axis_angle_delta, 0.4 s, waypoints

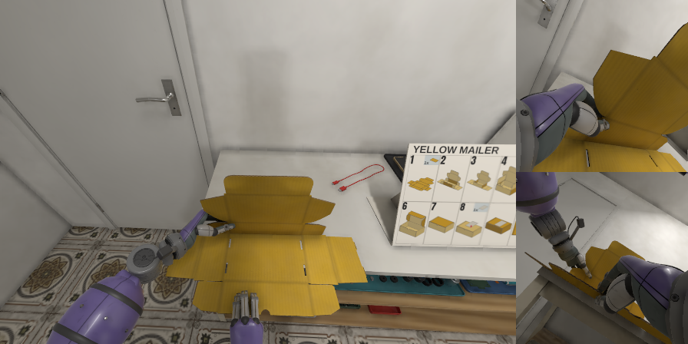R 315 57 769, 88 15 -45, 44 8 89, 0, tips 15 39 123, 21 53 125, 5 53 124, -13 51 120. L 487 109 822, 21 -91 -36, -97 -15 -17, 0, tips 18 -44 123, 21 -55 125, 6 -55 127, -13 -55 122. Base. Camera 172 6 1314, 75 6 -66, 8 -100 0

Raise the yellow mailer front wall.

right position: 0.0 0.0 -0.5; rotation: -0.10 0.98 -0.16 1.3; thumb: 0.6 3.1 -1.6; index: -0.3 -2.8 -1.6; middle: 0.0 -1.1 -0.6; ring: 0.2 -1.0 -0.6
left position: -0.1 0.1 -0.2; rotation: 0.23 0.23 0.95 0.2; thumb: 0.0 0.1 0.0; index: 0.0 -0.2 0.0; middle: 0.0 -0.1 0.0; ring: 0.0 -0.2 0.0
base: 0.0 0.0 0.0
